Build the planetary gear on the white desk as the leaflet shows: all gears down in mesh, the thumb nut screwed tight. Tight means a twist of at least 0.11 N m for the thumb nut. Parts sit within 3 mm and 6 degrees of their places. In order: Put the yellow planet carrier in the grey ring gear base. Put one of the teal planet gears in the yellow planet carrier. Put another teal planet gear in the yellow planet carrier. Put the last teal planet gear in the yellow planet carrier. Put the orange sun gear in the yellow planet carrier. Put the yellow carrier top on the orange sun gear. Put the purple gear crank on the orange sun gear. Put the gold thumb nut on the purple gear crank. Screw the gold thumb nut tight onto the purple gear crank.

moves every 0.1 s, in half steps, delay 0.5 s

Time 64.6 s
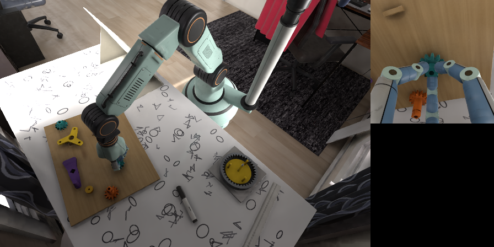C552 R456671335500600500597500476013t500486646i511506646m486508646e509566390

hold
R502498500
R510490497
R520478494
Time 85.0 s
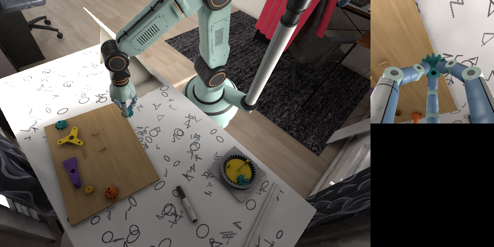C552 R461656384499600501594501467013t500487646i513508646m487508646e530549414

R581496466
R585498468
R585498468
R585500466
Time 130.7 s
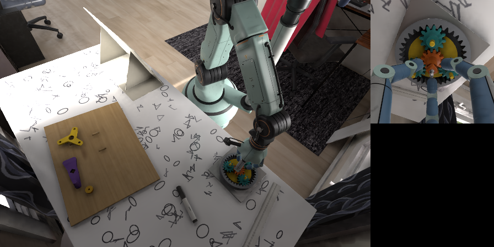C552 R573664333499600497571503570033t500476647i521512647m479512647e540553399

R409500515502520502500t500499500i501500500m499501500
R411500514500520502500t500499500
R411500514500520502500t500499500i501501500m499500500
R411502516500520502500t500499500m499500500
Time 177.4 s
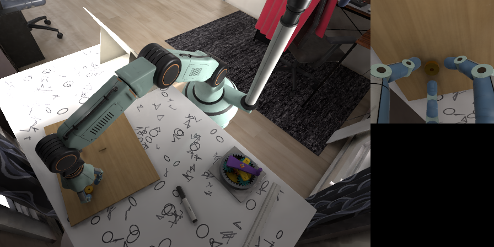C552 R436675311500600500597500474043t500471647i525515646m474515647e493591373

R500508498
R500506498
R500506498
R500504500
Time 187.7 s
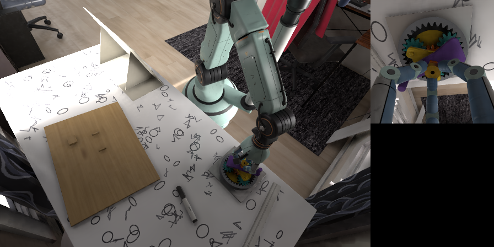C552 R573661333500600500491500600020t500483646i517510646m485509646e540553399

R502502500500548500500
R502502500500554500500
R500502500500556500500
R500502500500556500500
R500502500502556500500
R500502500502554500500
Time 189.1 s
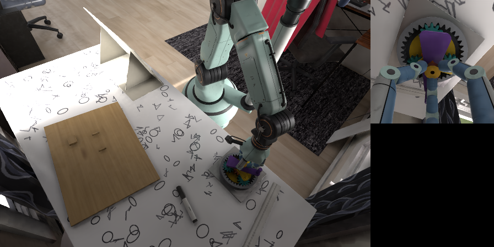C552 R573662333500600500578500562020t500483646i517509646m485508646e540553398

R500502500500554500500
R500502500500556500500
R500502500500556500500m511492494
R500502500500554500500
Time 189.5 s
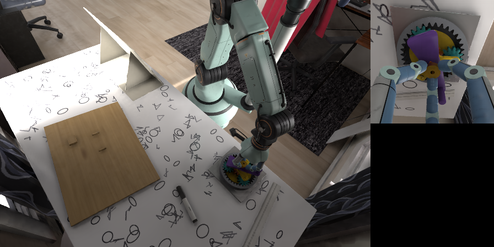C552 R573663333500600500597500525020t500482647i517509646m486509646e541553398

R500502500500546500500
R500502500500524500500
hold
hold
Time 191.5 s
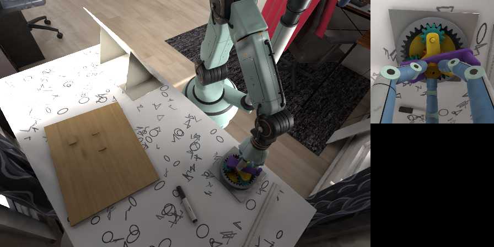C552 R573663333500600500520500402020t500483646i517509646m485508646e540553398

R500502502500554500500
R500502502500554500500
R500502502500556500500
R500502500500556500500
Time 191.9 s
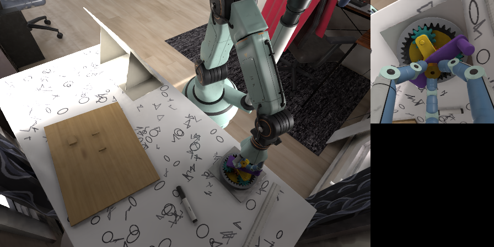C552 R573663333500600500479500402020t500483646i517509646m485508646e540553398

R500500502500554500500
R500500502500536500500
hold
R500502500500502500500
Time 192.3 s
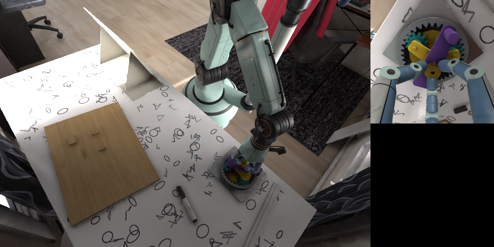C552 R573663333500600500441500419020t500483646i517510646m485508646e540553398

hold
Rm513493493
hold
hold
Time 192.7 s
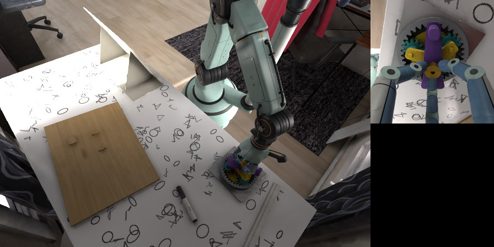C552 R573663333500600500418500442020t500483646i517510646m485508646e540553399

hold
hold
Rt500510496i488493495m512493494
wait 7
R500502500500504500500
R500502500500516500500
R500502500500526500500
R500502500500530500500
R500502500500530500500
R500502500500530500500
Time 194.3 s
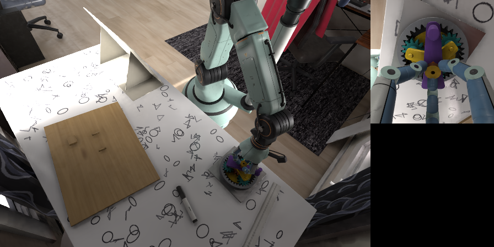C552 R573663333500600500418500443020t500483646i517510646m485509646e540553398

R500502500500530500500
R500502500500530500500i488494494m510491494
R500502500500530500500
R500502500500532500500
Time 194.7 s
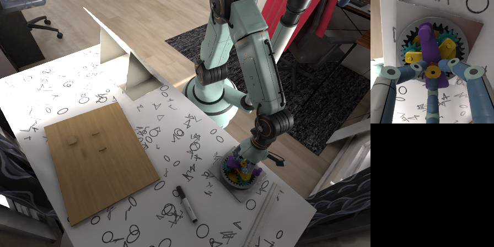C552 R573663333500600500408500460020t500483646i517509646m486510646e540553399

R500502500500530500500
R500502500500530500500
R500502500500530500500
R500502500500530500500
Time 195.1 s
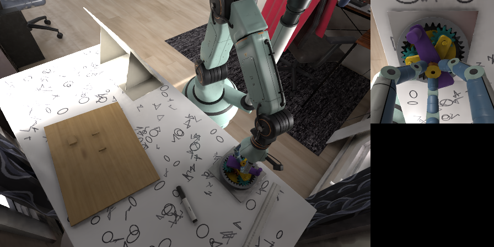C552 R573663333500600500402500482020t500483647i517509646m486510646e540553399

R500502500500530500500
R500502500500530500500
R500502500500532500500
R500502500500532500500
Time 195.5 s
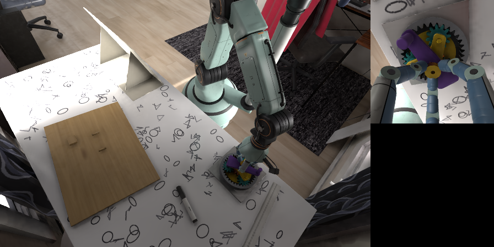C552 R573663333500600500400500505020t500483647i517509646m486509646e540553399

R500502500500526500500
hold
hold
R500500500500500500500t500508496i489496495m509493495
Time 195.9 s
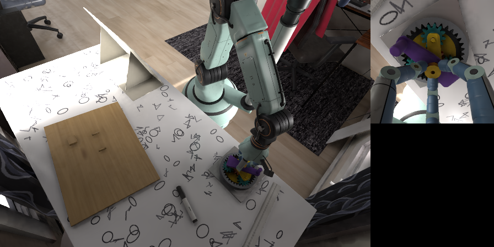C552 R573663333500600500404501528020t500483647i517509646m486509646e540553399

Rt500504498i495498498m504497498
Rt500499500i501500500m499500500
Rt500497500i502501500m498501500
Rt500496500i503502500m497502500
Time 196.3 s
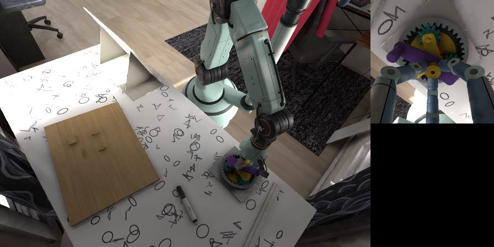C552 R573663333501600499409501542020t500483647i517509646m486509646e540553399

hold
Rt500498500m498501500
Rt500499500i499500500m498501500
Rt500499500m498500500
hold
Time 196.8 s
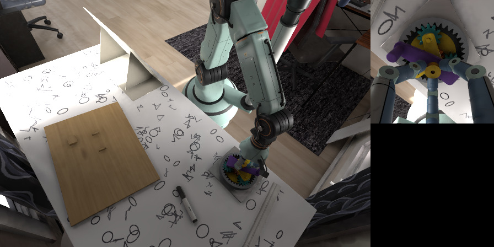C552 R573663333501600499409501542024t500480647i519510646m484510646e540553399

hold
R500500500500490500500
R500500500500466500500
R500500500500448500500
R500500498500440500500
R500500498500438500500
R500500500500438500500
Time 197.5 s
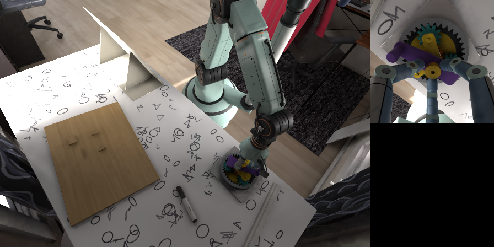C552 R573663333501600499409501542029t500477647i519511646m481511646e540553399

R500500500500440500500
R498500500500440500500
R498500500500438500500
R500500500500438500500
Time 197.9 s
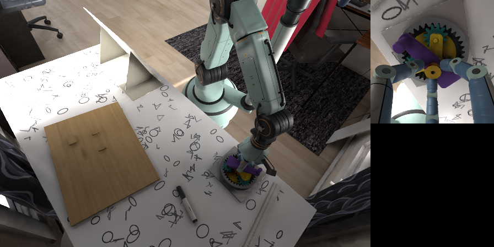C552 R573663333501600500400501509029t500477647i519511646m480511646e540553399

R500500498500438500500
R500500498500438500500
R500500500500438500500
R500500500500440500500
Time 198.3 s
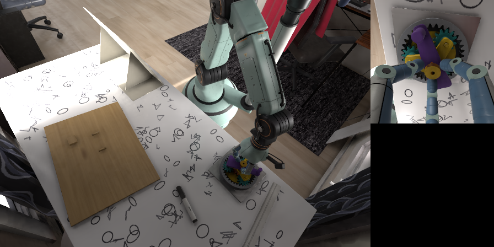C552 R573663333501600500407501464029t500477647i519511646m480511646e540553398

R500500500500440500500
R500500500500440500500
R500500502500440500500
R500500502500438500500
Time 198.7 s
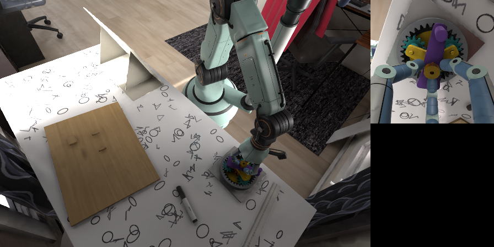C552 R573663333501600500434500425029t500477647i519511646m480511646e540553398

R500500500500438500500
R500500500500438500500
R500502500500438500500
R500500500500438500500
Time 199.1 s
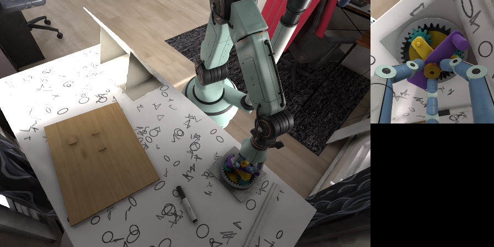C552 R573663333501600500474500404029t500477647i519511646m480511646e540553398

R500500500500440500500
R500500500500440500500
R502500500500440500500
R502500500498438500500
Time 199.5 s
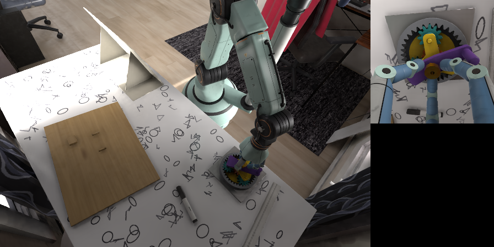C552 R573663333500600500520500402029t500477647i519511646m480511646e540553398

R500500500498438500500
R500500500500448500500
R500500498500472502500
hold
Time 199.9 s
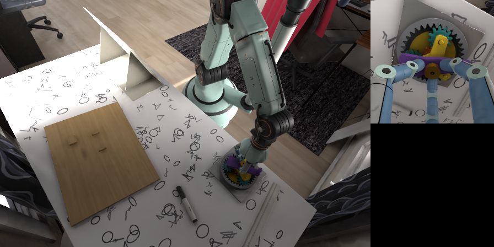C552 R573663333500600500562500421029t500477647i519511646m480511646e540553398

R500500500500500500500
hold
hold
hold
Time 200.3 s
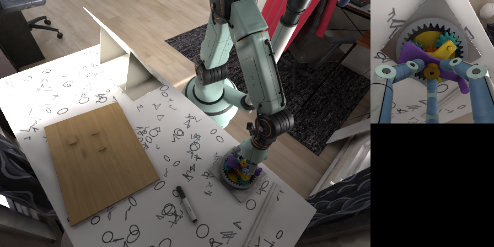C552 R573663333500600500589500455029t500477647i519511646m480511646e540553398

hold
Rt500505500i496498500m504498500
hold
Rt500505500i496498500m504498500
Rt500501500i499499500m504498500
Rt500502499i498499499m502499499
Rt500506497i494496497m506496497
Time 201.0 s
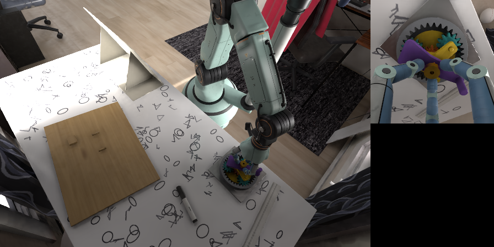C552 R573663333500600500591500458029t500477647i519511646m481511646e541553398

Rt500510495i489493494m510494494
Rt500508497i491495496m508495496
hold
hold
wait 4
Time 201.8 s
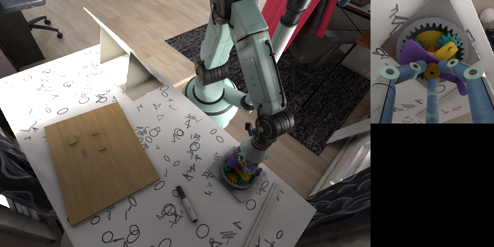C552 R573663333500600500591500458020t500482647i515510646m485509646e541553398

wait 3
R500500500500512500500
R500500500500540500500
R500500500500562500500
R500500502500572500500
R500500502500574500500
R500500500500574498500t500508496i490494495m509493495
R500500500500574498500t500509496i489493494m511492494
R500500500500572500500i488493494
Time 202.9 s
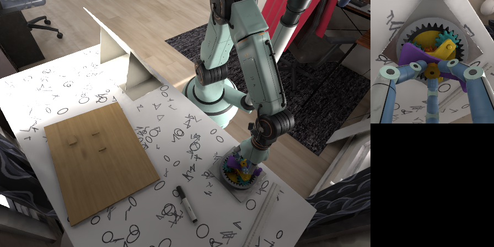C552 R573663333500600500581500441020t500482647i516509646m485510646e541553398

R500500500500572500500
R500500502500574500500
R500500502500574500500m511492494
R500500502500572500500
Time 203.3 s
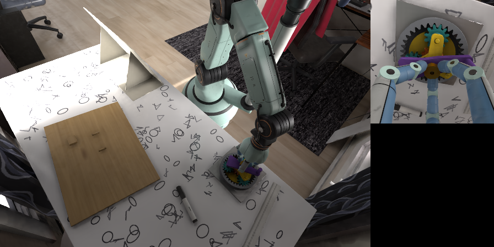C552 R573663333500600500538500407020t500482646i515510646m485510646e540553398

R500500500500572498500
R500500500500574498500
R500500500500574500500
R500500500500572500500
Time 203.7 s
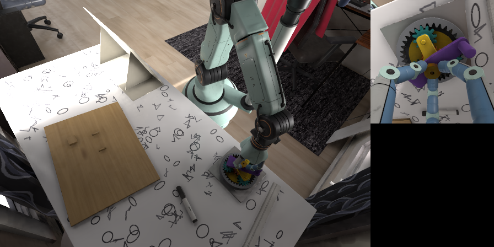C552 R573663333500600500483500401020t500482646i515510646m485510646e540553398

R500500500500572500500
R500500500500574500500
R500500500500574500500
R500500500500572500500
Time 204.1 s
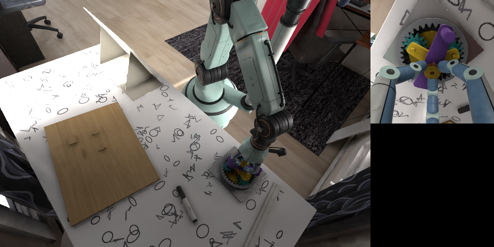C552 R573663333501600500434500425020t500482646i515510646m485510646e540553398

R500500500500572500500
R500500500500574500500
R500500500500574500500
R500500500500574500500
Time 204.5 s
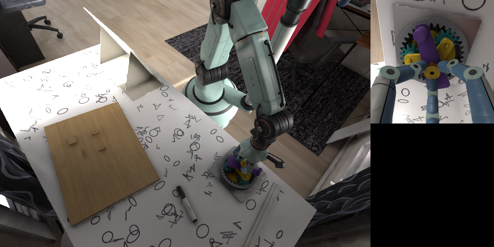C552 R573663333500600500405500470020t500482646i515510646m485510646e540553398

R500500500500560500500i488494494m510491494
R500500500500532500500
R500500500500510500500t500507497i492496496m507493496
Rt500506497
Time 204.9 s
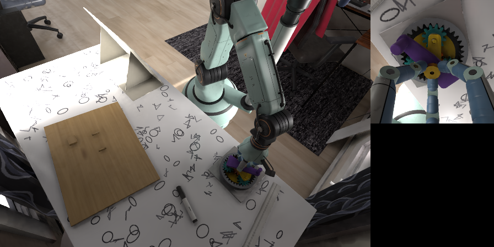C552 R573663333500600500403500525020t500482646i515510646m485510646e540553398

hold
Rt500504499i495497498m504496498
Rt500501500i499500500m501499500
Rt500499500i501501500m499501500
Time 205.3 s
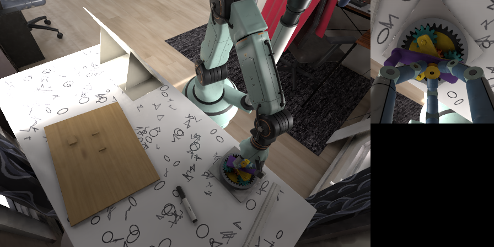C552 R573663333500600500418500557020t500482646i515510646m485509646e540553398

Rt500497500i503502500m497502500
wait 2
Rt500499500i501500500
Ri501500500m499500500
Rt500499500
Ri501500500m499500500
hold
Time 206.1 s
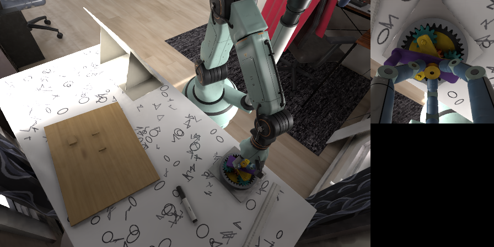C552 R573663333500600500418500557027t500479647i518512646m482511646e540553398

hold
R500500500500492500500
R500500500500468500500
R500500500500446500500
R500500500500438500500
R500500500500438500500
R500500500500438500500
R500500500500438500500
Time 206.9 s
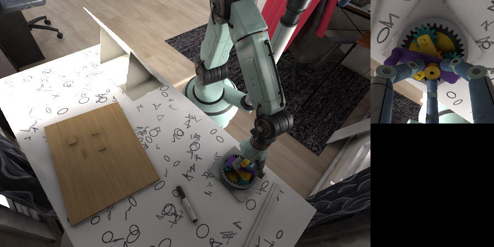C552 R573663333500600500415500552029t500477647i519512646m481511647e540553398

R500500500500440500500
R500500500500440500500
R500500500500438500500
R500500500500438500500
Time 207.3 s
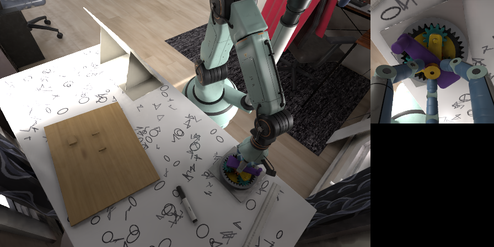C552 R573663333500600500400500509029t500477647i519512646m481511647e540553398

R500500500500438500500
R502500500500440500500
R502500498500440500500
R500500498500438500500
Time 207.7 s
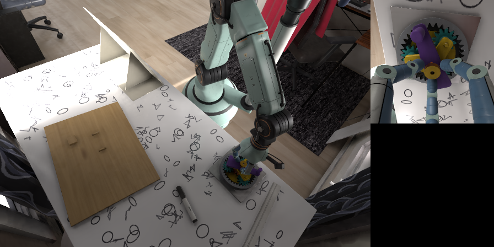C552 R573663333500600500407500464029t500477647i519512646m481511647e540553398

R498500500500440500500
R500500502500440500500
R500500500500438500500
R500500500500438500500
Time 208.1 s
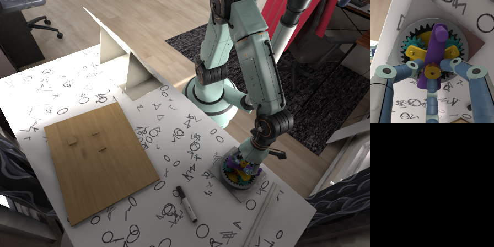C552 R573663333500600500433500426029t500477647i519512646m481511647e540553398

R500500500500440500500
R500500500500438500500
R500500500500438500500
R500500500500438500500
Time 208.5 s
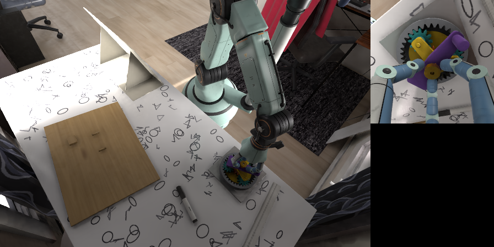C552 R573663333500600500474500404029t500477647i519512646m481511647e540553398

R500500500500438500500
R500500500500440500500
R500500500500440502500
R500500500500438502500
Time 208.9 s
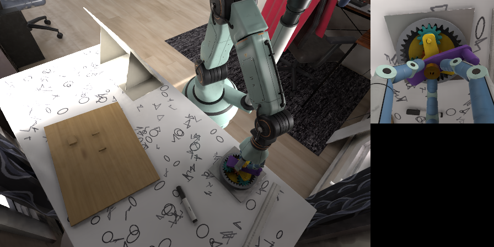C552 R573663333501600500520500402029t500477647i519512646m481511647e540553398

R500500500500448500500
R500500500500472500500
hold
hold
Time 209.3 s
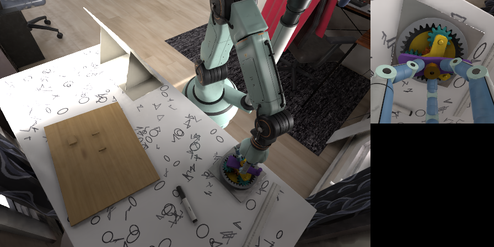C552 R573663333500600500561500421029t500477647i519512646m481511647e540553398

hold
hold
hold
hold
